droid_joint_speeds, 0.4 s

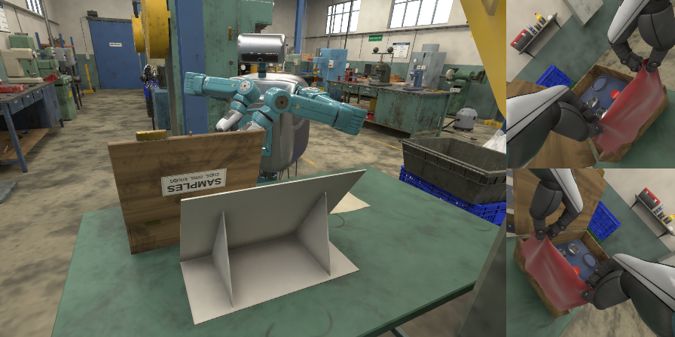R joints 110 -12 -91 79 66 -101 107, 483 111 190, 1 0 -100, 95 -33 1, 0, tips 15 43 123, 21 55 125, 4 53 124. L joints 92 53 -70 95 88 -68 -1, 568 230 190, 0 0 -100, -75 66 0, 0, tips 17 -36 125, 21 -51 126, 5 -49 125. Torso joints 281. Base. Camera 1203 688 502, -78 -50 -38, -55 84 2

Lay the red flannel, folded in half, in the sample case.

[-0.07, 0.05, -0.06, -0.11, -0.08, 0.12, -0.12, 1.00, 0.000, 0.000, 0.000, 0.000, 0.000, 0.000, 0.000, 0.000, 0.000, -0.03, -0.15, -0.02, -0.22, -0.04, 0.05, -0.08, 1.00, 0.000, 0.000, 0.000, 0.000, 0.000, 0.000, 0.000, 0.000, 0.000, 0.000, 0.000, -0.001, -0.001]
